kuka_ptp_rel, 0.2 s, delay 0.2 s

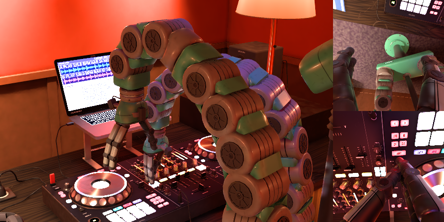R joints 12 4 -4 24 9 24 -75, 525 -283 145, 0 0 -100, 47 88 0, 0, tips 0 21 144, 12 23 157, -12 23 157. L joints -20 3 -1 14 2 39 91, 433 54 387, 0 0 -100, -35 -93 0, 126, tips 0 75 145, 12 -74 147, -12 -74 147. Camera -65 981 888, 38 -86 -34, -91 -41 2

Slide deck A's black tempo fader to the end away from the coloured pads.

R: PTP_REL {A1 -0.12, A2 0.38, A3 0.10, A4 0.29, A5 -0.13, A6 -0.77, A7 -0.06}
